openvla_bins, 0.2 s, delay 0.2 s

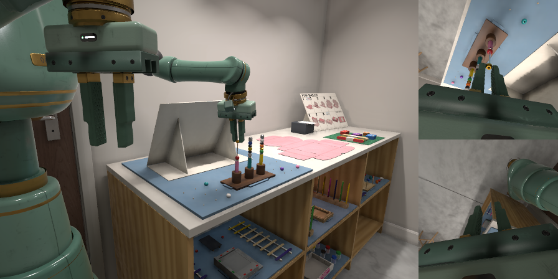R -118 -5 293, -1 97 23, -98 -5 19, 26. L 95 -5 790, 11 91 40, -85 -13 52, 13. Base. Camera 1142, 0 -97 -23

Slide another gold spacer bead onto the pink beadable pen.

128 128 128 128 128 128 59 127 131 129 128 128 128 23 128 128 128
